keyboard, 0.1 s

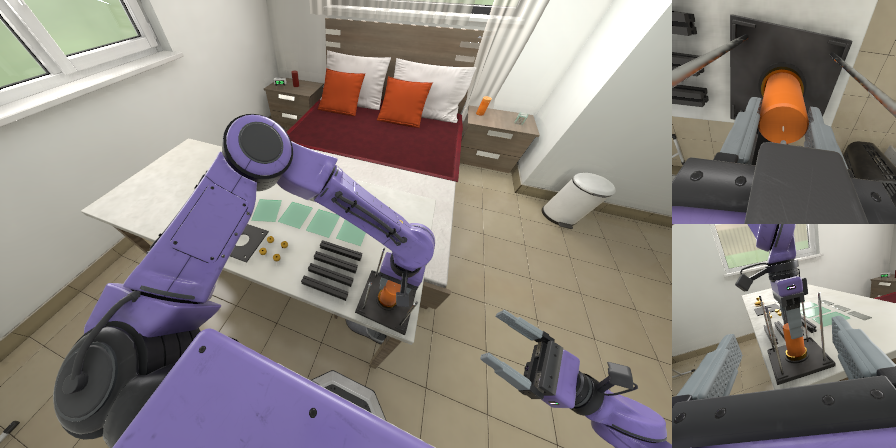R 330 505 115, -77 -4 63, 63 0 77, 94. L 158 595 261, 0 100 0, 91 0 -42, 48. Base. Camera 694, 0 77 63, 100 0 0

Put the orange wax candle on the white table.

L> r1 x3
